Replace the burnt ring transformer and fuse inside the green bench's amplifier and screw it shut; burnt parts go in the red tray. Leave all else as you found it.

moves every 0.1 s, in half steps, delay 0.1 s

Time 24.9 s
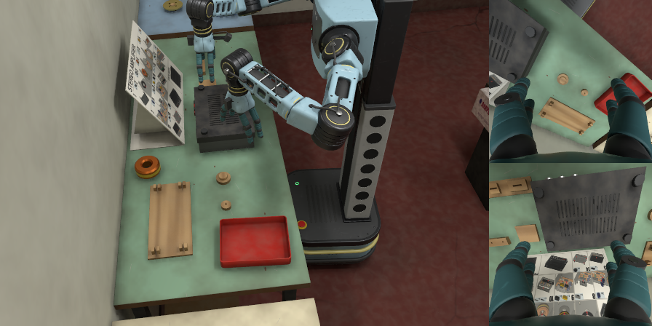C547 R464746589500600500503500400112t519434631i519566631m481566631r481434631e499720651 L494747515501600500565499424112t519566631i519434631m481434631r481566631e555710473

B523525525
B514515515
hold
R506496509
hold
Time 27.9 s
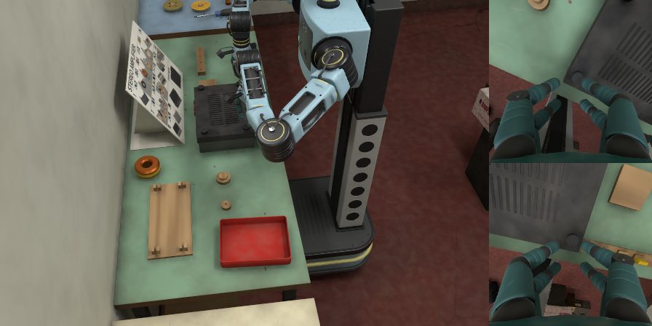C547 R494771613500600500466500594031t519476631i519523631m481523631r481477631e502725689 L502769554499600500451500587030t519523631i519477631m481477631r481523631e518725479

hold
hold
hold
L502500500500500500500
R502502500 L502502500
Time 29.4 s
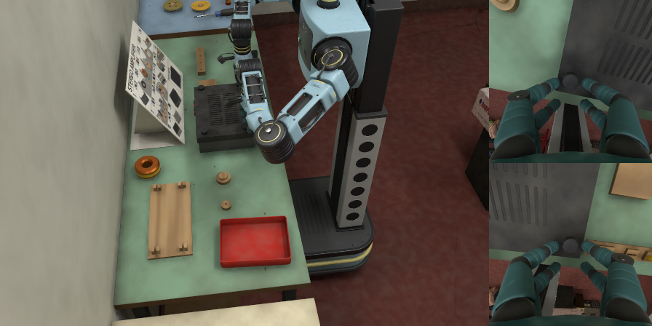C547 R495778613500600500475500597031t519476631i519524631m481524631r481476631e504728689 L502778556499600501466499594031t519524631i519477631m481477631r481523631e518728481

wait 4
R502498500 L502500498
R504498499
hold
hold
hold
R500500500500498500500t500505500i500495500m500495500r500505500 L502498500500498500500t500495500i500505500m500505500r500495500
hold
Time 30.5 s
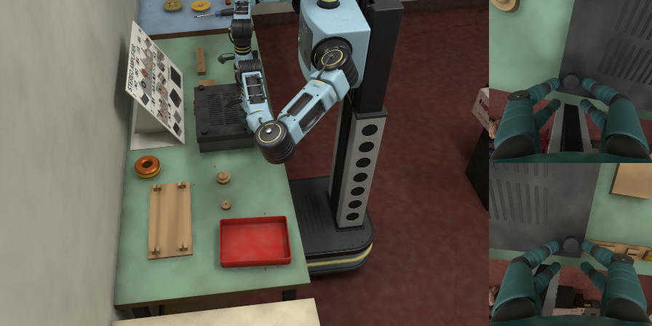C547 R495778613500600500475500597031t519476631i519524631m481524631r481476631e504728689 L502778556499600501466499594031t519524631i519477631m481477631r481523631e519728480

R500498500500496500500t500505500i500495500m500495500r500505500 L500498502500496500500t500494500i500505500m500505500r500495500
Rt500502499i500497499m500497499r500503499 L500498502500496500500t500498499i500502499m500502499r500497499
R502498502500496500500t500505498i500491497m500492497r500508497 L500500502500496500500t500495498i500508497m500508497r500492497
R502498502500496500500t500509496i500484494m500486494r500514494 L500500500500496500500t500491496i500515494m500514494r500486494
R502498500500494500500t500512496i500480492m500482493r500518493 L500500500500494500500t500488495i500519492m500518493r500483493
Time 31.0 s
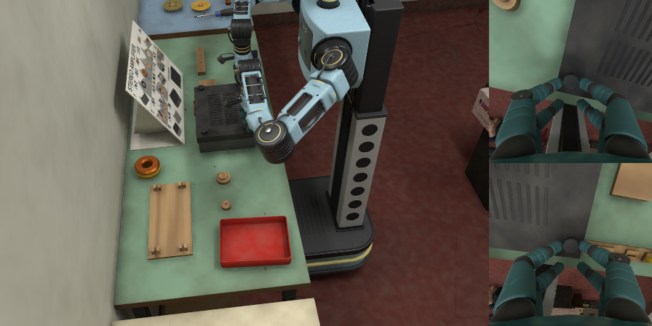C547 R495778613500600500473500596021t519482631i519519631m481517630r481483630e504728689 L502778556499600501464499593021t519519631i519481631m481483630r481517630e518728481

R502498500500490500500m500487495r500513495 L500498502500490500500i500518493m500513495
R500498502500482502500t500512496i500481492m500492497r500508497 L500498502500482502500t500488496i500519493m500508497r500492497
R501498504498474502500i500480492 L498498502500474502500
R499498506498458500500 L497498505500458502500
R496498509500438500500e502482510 L493498507500438500500
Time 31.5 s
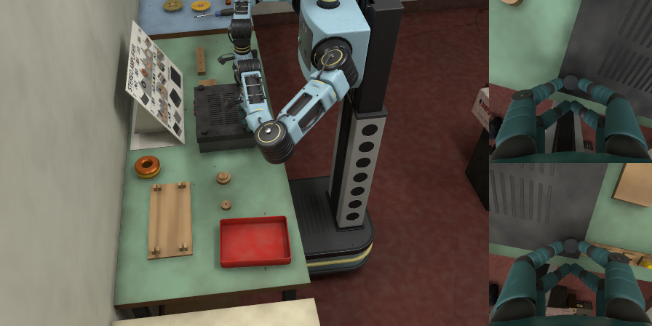C547 R495778614500600500467500594018t519483630i519518631m481506627r481494627e504728690 L502779556499600501458499591018t518517630i519483630m481494627r481506626e518728481

R492498512500408500500 L490498510500408500500
R486500513500380500500 L484498511500380500500
R482498512500362500500 L480498510498360500500
R479498508500352500500 L477498509498350500500
R478498504500348502500 L476498503500348500500
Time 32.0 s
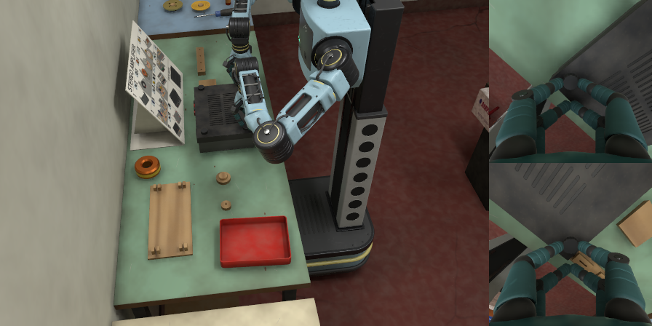C547 R493779615500600500422500563018t519483630i519517631m481506627r481494627e505725692 L500778558499600500417499555018t518517630i519483631m481494627r481506627e517731484

R477498499500348502500e492482502 L477498497500346500500
R478498494500348500500e487482495 L478498492500346502500
R480498490500348500500i500482493e483482489 L481498488498346500500e504510501
R480498484500348500500 L484498483498346500500e505502495
R484498481500346500500 L488500480500346500500e511502492
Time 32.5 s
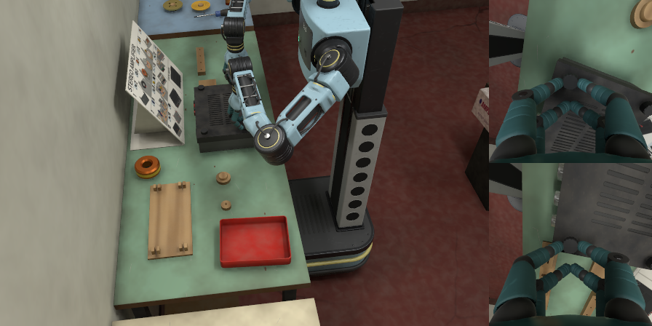C547 R489778616500600500410500456018t519483630i519517631m481506627r481494627e504721691 L494778558500600499415500447018t518517630i519483631m481494627r481506627e518736486

R487500476500346500500 L493500477500346500500e516510491
R492498473500346500500 L499500474500346500500e518510490
R499498474500348500500 L505500474500346500500e517498482
R503498473498348500500 L509498474500346500500e517498484
R509498474498348502500 L514498477500348500500t501489496i499518492m500505497r500495497
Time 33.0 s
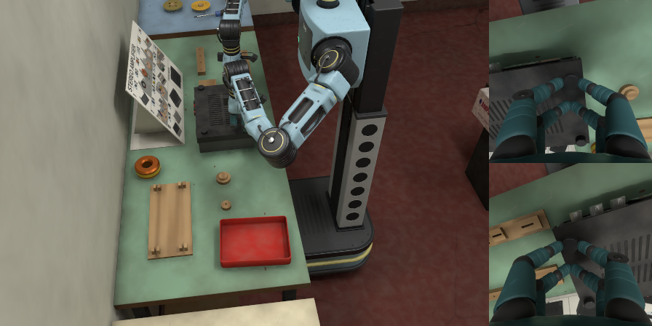C547 R487778613500600500493500400018t519483630i519517631m481506627r481494627e500719688 L492778553501600499505499400018t518517630i519483631m481494627r481506627e521737484

R514498477498348500500 L516498480500348500500e518502486
R518498480500348502500 L521498483500346500500e516500487
R521498483500348500500 L524500489500346500500e516504489
R524500487500346500500 L527500494500346500500i499519491m500506497r500494497e514504491
R527500490500346500500 L529498500500346500500e509502494
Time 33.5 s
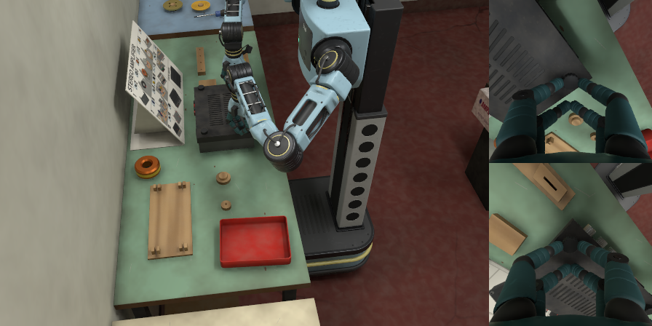C547 R488778609500600500576500435018t519483630i519517631m481506627r481494627e497718684 L495778549501600500584499445018t519517630i519483631m481494626r481506626e525737480

R526500497500346500500 L527498505500346500500e505504497
R525500503500348500500 L526498509502346500500e502498498
R524500507500348500500 L523498514502346500500e497502505
R523498512500348500500 L522498518502348500500e491496506
R520498516500348500500t500511496i500482493m500495498r500505498 L517498523500348500500e487506515
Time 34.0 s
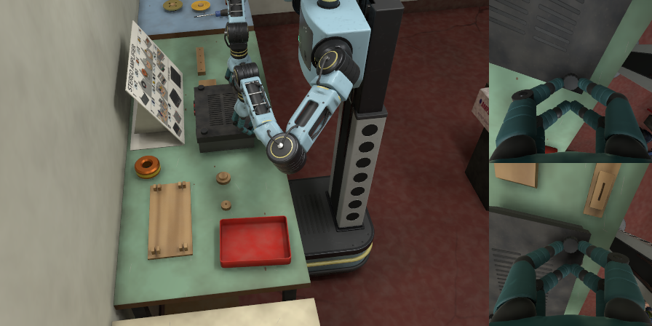C547 R492778609500600500590500543018t519483630i519517631m481506627r481494627e496715684 L500778549500600501584499555018t519517630i519483630m481494626r481506626e526737479

R516498519500354500500i500483493 L513498524500354500500
R509498516500394500500t500510496m500496498r500504498 L508498519500392500500
R506498509500438500500t500509497
Ri500484494m500497499r500503499
hold
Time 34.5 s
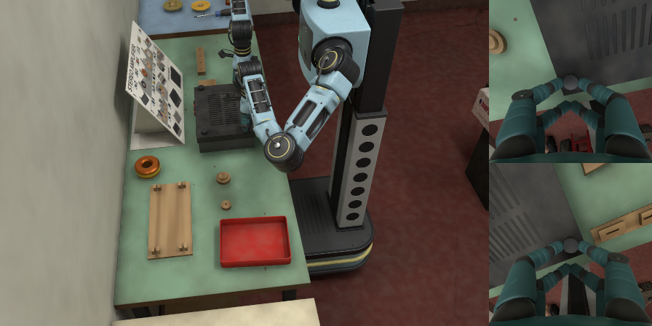C547 R495778611500600500530500595018t519484630i519518631m481506627r481494627e498713687 L502778553500600501516499599018t519517630i519483631m481494626r481506626e525740482

hold
Rt499508497i501485494m500497499r500503499
Rt500506498i500489496m500498499r500502499 Lt500491497i500515494m500505498r500495498
Rt500502500i500496499m500499500r500501500 Lt500497499i500505498m500502499r500498499
R502500500500502500500t500499500i500501500m500501500r500499500 L500500502500504500500t500501500i500499500m500499500r500501500
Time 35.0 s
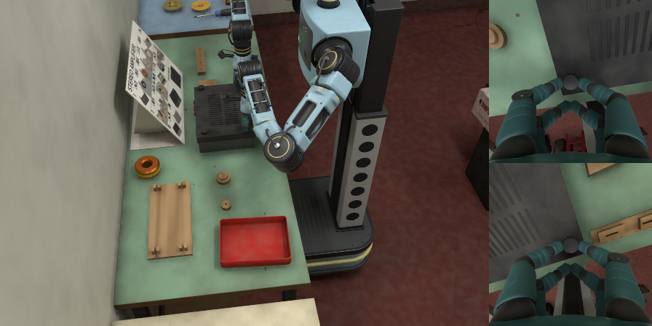C547 R495778611500600500524500597019t519483630i519518631m481507627r481493627e498713687 L502778553500600501510499600018t519517630i519483631m481494626r481506626e525740482

R502500500500506500500t500497500i500503500m500503500r500497500 L500500500500506500500t500503500i500497500m500497500r500503500
R502500498500516500500t500495500i500505500m500505500r500495500 L502500498500516500500t500505500i500496500m500495500r500505500
R496500493500556500500t500493500i500505500m500511502r500489502 L500500492500556500500
R493500487500600500500t500496501i500503500m500512503r500488503 L497500484500600500500t500502500m500494501r500506501
R489498484500636500500i500501500m500511503r500489503e491510486 L492500481500636500500t500501500m500492503r500508503
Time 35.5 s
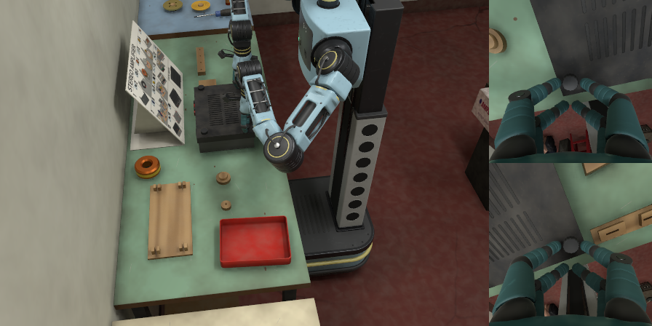C547 R494778611500600500533500594029t519478631i519523631m481512628r481488628e497713686 L502778553500600501520499598027t519522630i519478631m481490627r481510627e525739482

R484500483500652500500e491512484 L488500480502652500500i500499500m500491503r500509503
R481500486500658500500m500504501r500496501e493512487 L482500483502658500500m500492503r500508503
R478500490500658502500e494510491 L479500488500660500500m500494502r500506502
R477498497500660502500 L476498495500660500500m500496501r500504501
R476498503500660502500m500501500r500499500 L475498499500660500500t500501501m500497501r500503501
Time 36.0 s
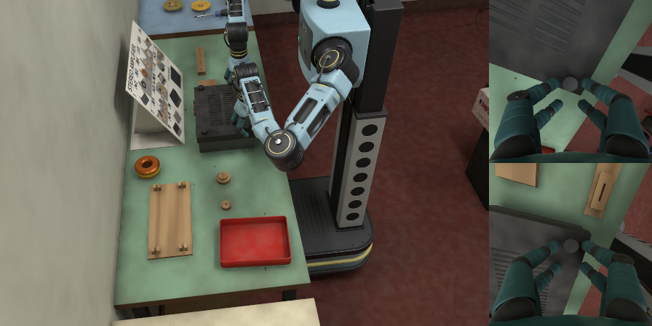C547 R492778609501600500597499524032t519476632i519524631m481522631r481478631e496716684 L500779549501600501593499538029t519523630i519477631m481479630r481520630e525733478

R477498509500660500500 L476498503500660500500
R480500514500660500500 L479500508500660500500e479476506
R485500517500660500500 L480500514500660500500e476478511
R488500521500660500500 L484498520500660500500e474478513
R493500524500660500500 L490498522500660500500e475482515
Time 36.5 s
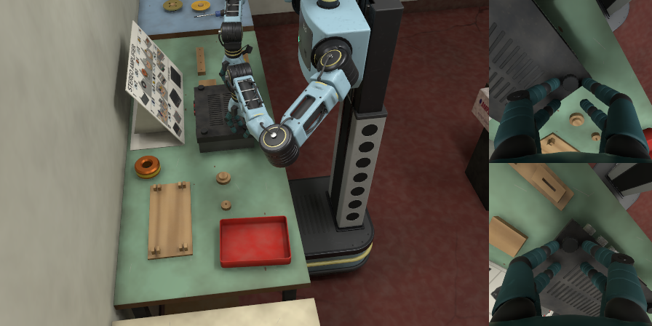C547 R488778610500600500574500433032t519476632i519524631m481523631r481477631e497718685 L495779549501600500583499444031t519524631i519477631m481477631r481523631e521729479

R499500527500660500500 L495498526502660500500e475484517
R505500525500660500500 L501498524500660500500e477486517
R510498527500660502500 L505498525500660500500e477484517
R515498523500660502500 L511498524500660500500
R519500521500660500500 L517498521500660500500
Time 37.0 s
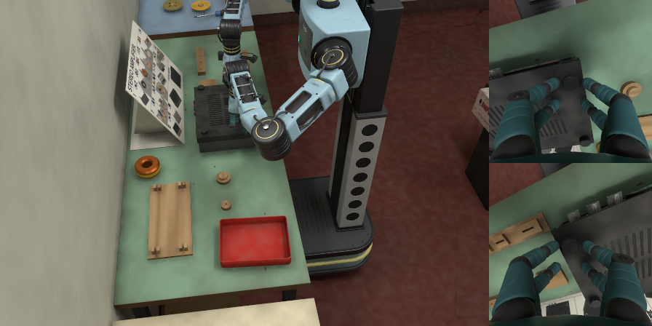C547 R487778614500600500464500407032t519476632i519524631m481523631r481477631e501720689 L492778554501600499477499403031t519524631i519477631m481477631r481523631e516725482

R523500514500660500500 L520498516500660500500
R524500509500660500500e515512513 L523498514502660500500
R525500503500660500500e509510506 L526498509502660500500
R527500501500660500500e507508505 L527498503500660500500
R525500495500660500500 L527498494500660500500
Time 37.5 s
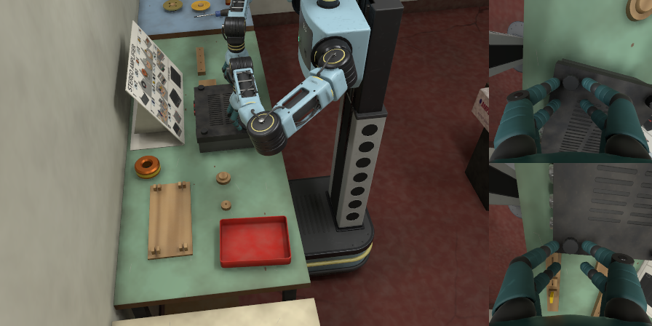C547 R490778616500600500401500490032t519476632i519524631m481523631r481477631e505722692 L495778558500600499403499476031t519524631i519477631m481477631r481523631e514722484

R525500491500660500500 L526498489500660500500
R521500483500660500500 L523500485500660500500
R518500480500652500500 L519500482500652500500
R511498483500612500500 L514500487500610500500
L509500492500564500500
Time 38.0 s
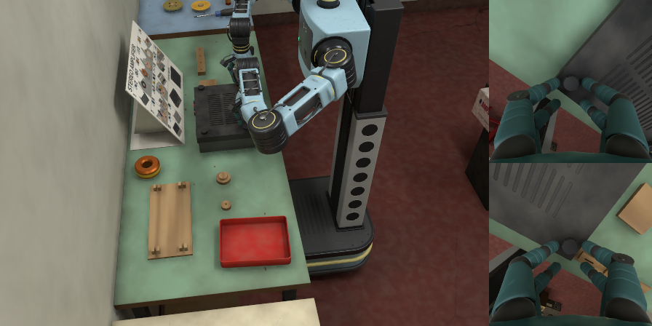C547 R494779615500600500445500583032t519476632i519524631m481523631r481477631e505726691 L501778557499600500434499575031t519524631i519477631m481477631r481523631e515719481

hold
hold
hold
hold
R504500499t500506499i500494499m500496500r500504500 L502498500500498500500t500494500i500504500m500505500r500495500
hold
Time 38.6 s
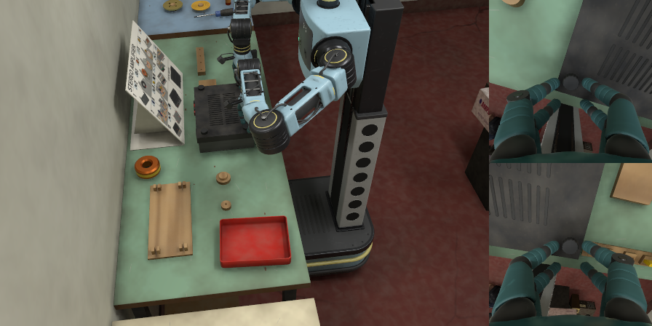C547 R494778614500600500470500595032t519476632i519524631m481523631r481477631e504728690 L502778556499600500457499590031t519524631i519477631m481477631r481523631e515718480

R504500499500498500500t500506500i500494500m500496500r500504500 L500500500500496500500t500494500i500504500m500505500r500495500
R504500497500496500500i500495500m500496500r500504500 L500500500500496500500t500499499i500504500m500504500r500496500
Rt500501500i500498500m500498500r500502500 L500502500500496500500t500497498i500502499m500503499r500497499
R504498499500494500500t500504498i500493497m500494498r500506498 L502500500500494500500t500494498i500507498m500507498r500493498
R502498500500490500500t500507497i500487495m500490496r500510496 L502500502500490500500t500490497i500511496m500511496r500489496e498494498
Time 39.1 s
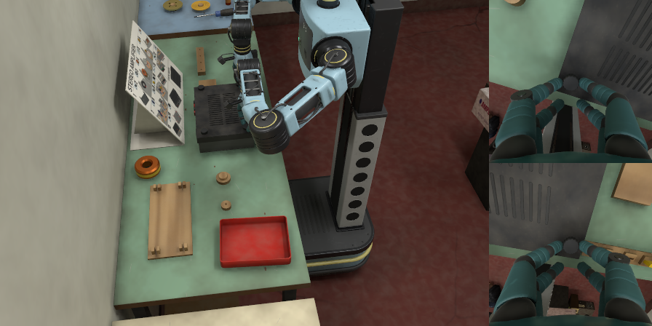C547 R495778614500600500468500595021t519482632i519520632m481518631r481482631e504728689 L501778556499600500455499589022t519519631i519481631m481483631r481517631e515718481

R502498502500484500500m500490496r500510496 L500498502500484500500i500511496m500510496r500490496
R501498504500470500500t500508497i500485495m500491497r500509497 L501498504500470500500t500490497i500512496m500508497r500492497
R499498506500452502500 L499498504500452500500
R496498509500416502500e500480508 L493498507500418500500m500502500r500498500
R490498512500386502500m500499500r500501500 L488498511500386500500
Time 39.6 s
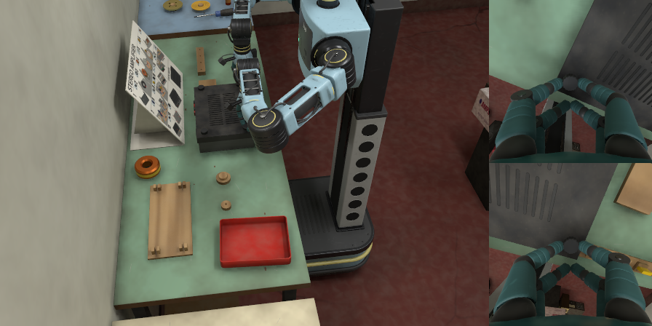C547 R494779614500600500458500591019t519483630i519519631m481508627r481492627e505727690 L501778557499600500446499584019t519517631i519482630m481493627r481507627e514718481

R484498513500362500500 L484498509500362502500
R480498510500352500500 L481498508500352502500
R476498505500348500500 L480500502500348500500
R476498501500346500500 L479500498500348500500
R476498495500346500500e489482494 L480500494500346500500t500492498m500501499r500499499e502512502
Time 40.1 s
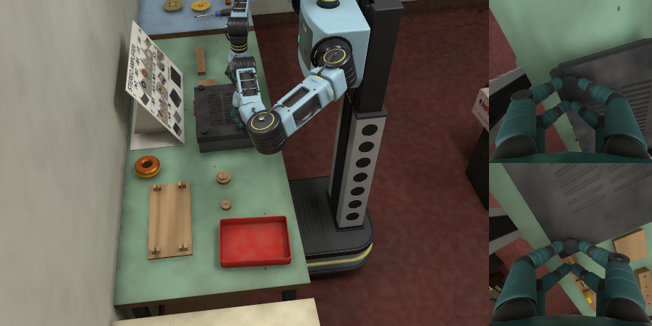C547 R492779616500600500402500522019t519483630i519518631m481507627r481493627e505723692 L497778558499600499400499509019t519517631i519482631m481493628r481507628e514722483

R480498490500346500500e483482489 L482500489500346500500
R481498486500346500500 L485500485500346500500i500511496m500500499r500500499
R484498481500346500500 L488500480500348500500i500510497
R487498476500346500500 L493500477500348500500t500492498i500509497m500499500r500501500
R493498475500346500500 L497500476500348500500t500492497i500510496m500501500r500499500
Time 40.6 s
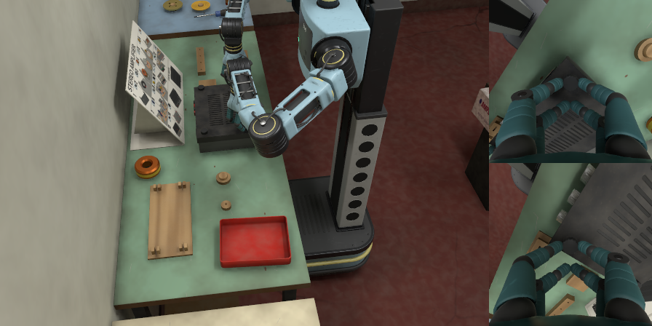C547 R488779615500600500433500426019t519482630i519517631m481507627r481493627e502720690 L493778556500600499443499418019t519518631i519483630m481493627r481507627e515724483

R498498472500346502500e477490476 L501498475500346500500t500491497i500512496m500502500r500498500
R503500473500346500500e477486478 L505498476500346500500
R509498474500346500500 L510498478500346500500
R513498475500346500500i500489496 L514498481500348500500t500492498i500511497m500501500r500499500e520510488
R518498478498346500500 L519500484500348500500t500493498i500509497m500499500r500501500
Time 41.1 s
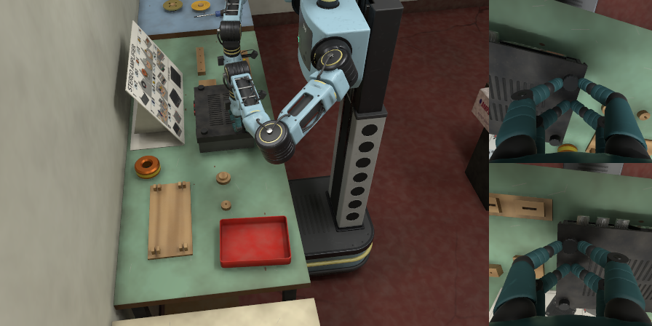C547 R487778611500600500531500405019t519482631i519517631m481507627r481493627e498719686 L493778551501600500542499409019t518517631i519482631m481493628r481507628e519728480

R523498481500346500500 L522500487500348500500t500494498i500508497m500498500r500502500
R526498487500346500500 L525500491500346500500t500495498i499506498m500496501r500504501
R527498490500346500500 L525498495500346500500i499505498m500496501r500504501
R528498496500346500500 L526498499500346500500t501495498i499509497m500499500r500501500
R527498501500348500500 L526498505500346500500t501492498i499512496m500504499r500496499e509520504
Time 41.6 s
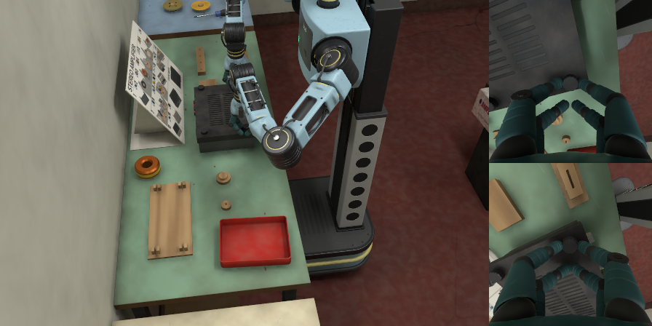C547 R490778609500600500598500480019t519482631i519517631m481507627r481493627e496717684 L497778548501600501600499491019t518517631i519482631m481490628r481510628e524731478

R526498507500348500500 L524498509500346500500t501491497i499513495m500505498r500495498
R523498512500346500500e504480511 L521498514500348500500t500491497i499514495m500505498r500495498
R522498516500346500500e507476513 L518498519500348500500i499513495m500503499r500497499
R518498517500354500500e509482514 L514498520500354500500i499512496m500501500r500499500
R513498514500392500500i500487495e508490511 L509498516500394500500
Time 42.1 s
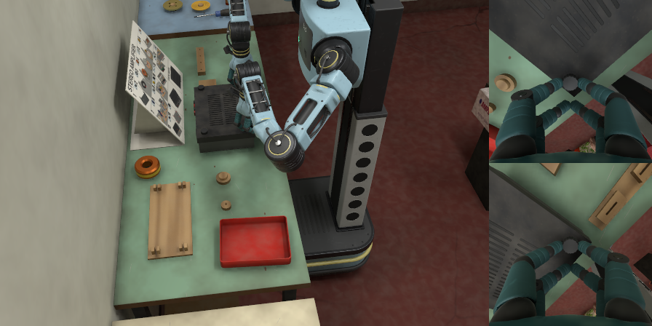C547 R494778610500600500567500575019t519483630i519518631m481507627r481493627e497714685 L502778551500600501558499582019t519517631i519482631m481493627r481507627e525736479

Re505496505 L506498509500438500500t500493498i499511496
Li499510496m500499500r500501500
Lt500494499i499510497
Li499509497m500498501r500502501
Lt500495498i499509497
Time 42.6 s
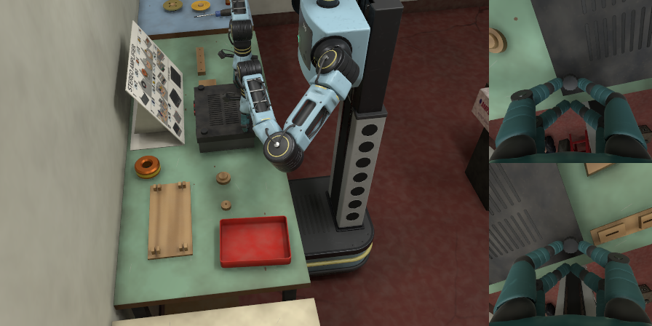C547 R495778611500600500525500597019t519483630i519518631m481507627r481493627e498713687 L502778553500600501514499599019t519517631i519482631m481492628r481508628e525739482

Rt500506499i500490497 Lt500496499i499506498
Rt500502500i500496499 Lt500499500i500502500m500500499r500500499
R502498498500504500500t500499500i500501500m500501500r500499500 L502500498500502500500t500501500i500499500m500500499r500500499
R502500498500506500500t500497499i500503499m500503500r500497500 L502500498500506500500t500503500i500497500m500497500r500503500
R501500496500516500500t500495500i500505500m500506501r500494501 L501500496500516500500t500505500i500495500m500495501r500505501
R496500491500556500500t500494500i500505500m500511502r500489502 L500500490500556500500t500506500i500493500m500490502r500510502
R491500486500600500500t499497501i500503500m500511503r500489503 L495500485500600500500i500498500m500489502r500511502
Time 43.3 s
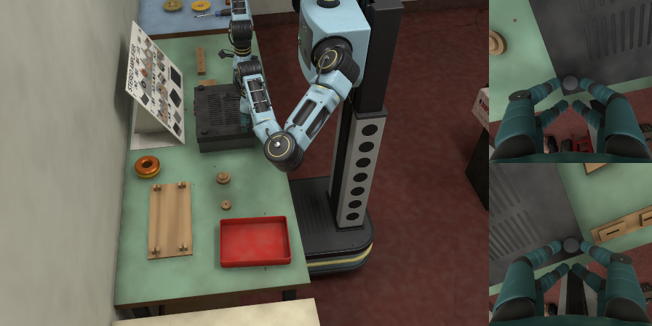C547 R495778611500600500530500595027t519479630i519522631m481511628r481489628e498713687 L502778553500600501519499598027t519521632i519478631m481488628r481512628e525738482

R487500484500636500500i500501500m500510502r500490502 L490500482500634500500t500502499m500491502r500509502
R483500485500652500500m500507502r500493502e491512484 L486500482500650500500i500501500m500494502r500506502
R482500489500658500500 L483500485500656500500t500499500m500496501r500504501
R478498494500658500500 L480500490500658500500
R477498499500660500500t500499500 L476500495500660500500
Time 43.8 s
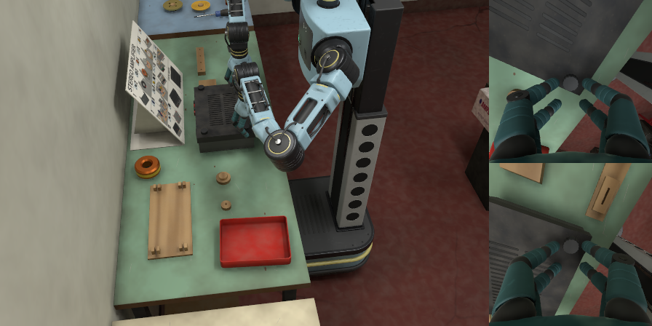C547 R492778609500600500594500534031t518477631i519524631m481522631r481478631e496715684 L500778549501600501590499545031t519524631i519476631m481478631r481522631e525734478

R476498503500660500500 L475498499500660500500e483472497
R479500508500660500500 L476498505500658500500e480472502
R480500512500660500500 L480498510500658500500
R485500517500660500500e511506514 L483498516500658500500
R490498520500658500500e513506516 L488500519500660500500
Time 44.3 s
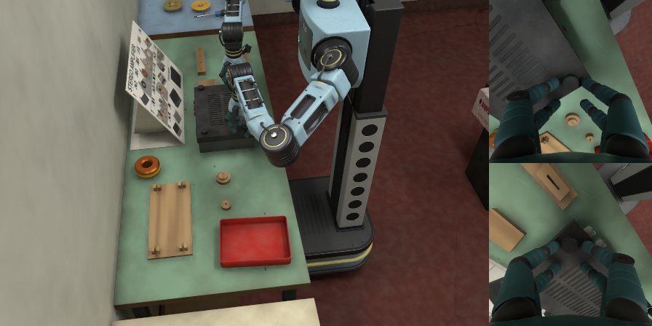C547 R488778610500600500573500432032t518476631i519524631m481523631r481477631e497718684 L494778549501600500581499442031t519523631i519476631m481477631r481523631e522729478

R495498524500658500500e516504519 L490498522500660500500
R499498525500658500500 L495498524500660500500
R503500524500660500500 L501498524500658500500
R509502523500660500500 L507498525500658500500
R514500520500660500500 L511498524500658500500
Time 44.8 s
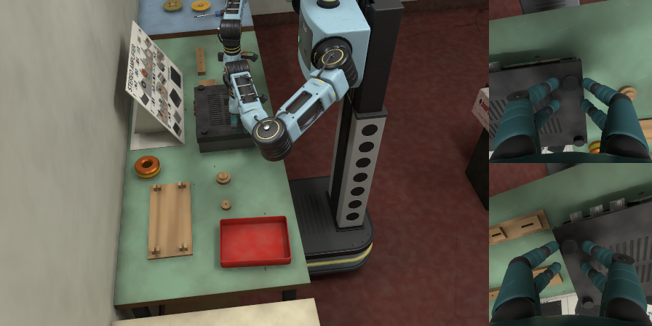C547 R487778613500600500474500404032t518476631i519524631m481523631r481477631e500719688 L492778554501600499486499401031t519523631i519476631m481477631r481523631e517726481

R518500519500660500500e518508517 L515500522500658500500
R522500516500660500500e515504513 L520500516500658500500
R525500511500660500500 L523500512500660500500
R526498505500660500500 L526500507500660500500e492478502
R526498499500660500500 L527500503500660500500e495476497
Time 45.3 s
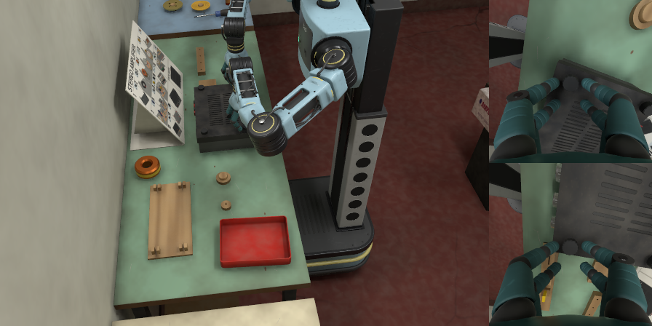C547 R490778616500600500405500469032t518476631i519524631m481523631r481477631e504721692 L495778558500600499410499456031t519523631i519476631m481477631r481523631e514723484

R525500493500660500500 L528500496500658500500
R524500489500660500500 L527498490500658500500
R521500483500660500500 L523498485500658500500
R518498480500652500500 L519498482500650500500
R511498485500610500500 L514498487500610500500
